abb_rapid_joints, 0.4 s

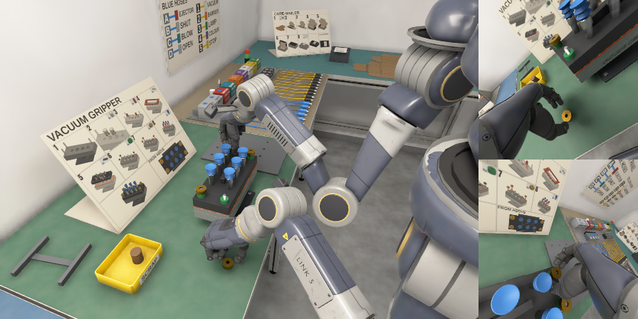R joints -35 30 45 102 -38 -87 19, 511 -274 937, 0 0 -100, 74 -67 0, 34, tips 15 23 124, 23 72 125, 6 72 125, -9 40 61, -22 39 55. L joints -108 4 67 107 -26 -79 38, 389 13 843, 0 0 -100, -100 0 0, 36, tips 16 -21 124, 24 -72 126, 6 -73 125, -10 -40 66, -21 -39 60. Torso joints 616. Base. Camera 194 401 1411, 32 -75 -57, -92 -40 0
T_ROB_R: MoveAbsJ [-35.4,30.4,45.4,102.2,-38.3,-86.8,18.7], vmax, fine, tool0;
T_ROB_R: g_MoveTo 34.1;
T_ROB_R: Set_thumb [15.4,22.7,124.0];
T_ROB_R: Set_index [23.1,71.6,125.3];
T_ROB_R: Set_middle [5.7,71.9,125.1];
T_ROB_R: Set_ring [-9.5,39.9,60.8];
T_ROB_R: Set_little [-21.6,39.4,55.1];
T_ROB_L: MoveAbsJ [-107.9,3.6,67.2,107.3,-26.5,-79.3,38.1], vmax, fine, tool0;
T_ROB_L: g_MoveTo 36.3;
T_ROB_L: Set_thumb [15.6,-21.5,124.3];
T_ROB_L: Set_index [24.3,-72.3,125.6];
T_ROB_L: Set_middle [6.5,-73.1,124.8];
T_ROB_L: Set_ring [-9.7,-39.8,66.0];
T_ROB_L: Set_little [-21.5,-39.3,59.5];
Set_torso [615.8];
Set_base [0.0,0.0,0.0];

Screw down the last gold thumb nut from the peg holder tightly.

T_ROB_R: MoveAbsJ [-32.7,28.7,45.5,104.2,-28.9,-85.9,7.0], vmax, fine, tool0;
T_ROB_R: g_MoveTo 35.8;
T_ROB_R: Set_thumb [15.0,21.5,124.0];
T_ROB_R: Set_index [24.1,72.6,125.3];
T_ROB_R: Set_middle [6.5,72.2,124.9];
T_ROB_R: Set_ring [-9.5,39.1,63.8];
T_ROB_R: Set_little [-21.6,39.4,57.1];
T_ROB_L: MoveAbsJ [-107.9,3.7,67.2,107.2,-26.6,-79.3,38.0], vmax, fine, tool0;
T_ROB_L: g_MoveTo 36.6;
T_ROB_L: Set_thumb [15.4,-21.6,124.4];
T_ROB_L: Set_index [24.2,-72.2,125.6];
T_ROB_L: Set_middle [6.5,-73.0,124.8];
T_ROB_L: Set_ring [-9.7,-39.8,65.7];
T_ROB_L: Set_little [-21.3,-39.3,59.6];
Set_base [0.1,0.0,0.0];
